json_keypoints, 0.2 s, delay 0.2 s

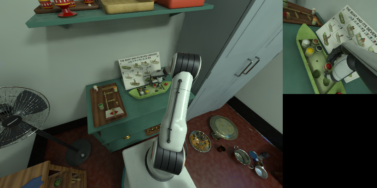R 662 -254 63, 0 0 -100, 83 55 0, 42, tips 21 35 177, 34 98 178, 9 98 178, -14 58 90, -30 56 81. Base. Camera 15 128 788, 61 -23 -76, -35 -94 0
{"arm": {"points": [662.7, -254.5, 183.2, 636.7, -271.4, 63.2, 688.3, -237.2, 63.2], "thumb": [20.9, 34.5, 176.8], "index": [34.1, 97.7, 178.1], "middle": [9.1, 97.8, 178.0], "ring": [-14.0, 58.1, 90.4], "little": [-30.4, 56.3, 81.4]}, "base": [0.0, 0.0, 0.000]}

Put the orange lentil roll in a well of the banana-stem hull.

{"arm": {"points": [662.7, -254.6, 185.2, 636.7, -271.5, 65.2, 688.3, -237.3, 65.2], "thumb": [21.1, 34.0, 176.9], "index": [34.1, 97.8, 178.1], "middle": [9.1, 98.3, 178.0], "ring": [-14.0, 57.3, 93.6], "little": [-29.6, 55.3, 84.6]}, "base": [0.1, -0.1, 0.000]}
